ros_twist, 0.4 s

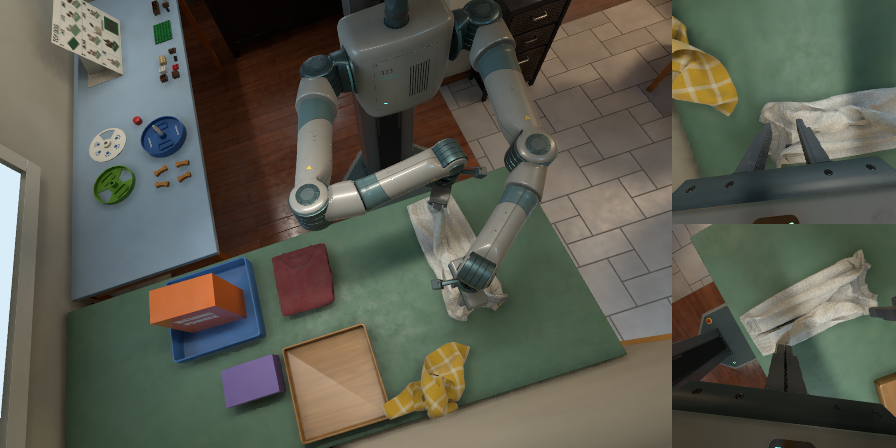R 481 -24 208, 0 0 -100, 84 -54 0, 2. L 736 -51 114, 0 0 -100, -100 -2 0, 45. Base. Camera 898 -292 1244, -40 -4 -91, 27 95 -16

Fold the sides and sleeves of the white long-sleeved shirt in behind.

right_twist: {linear: {x: 0.000, y: 0.000, z: 0.000}, angular: {x: 0.00, y: 0.00, z: 0.00}}
right_gripper: {position: 0.000}
left_twist: {linear: {x: -0.019, y: -0.004, z: -0.086}, angular: {x: 0.00, y: -0.02, z: 0.00}}
left_gripper: {position: 0.038}
cmd_vel: {linear: {x: 0.000, y: 0.000}, angular: {z: 0.000}}
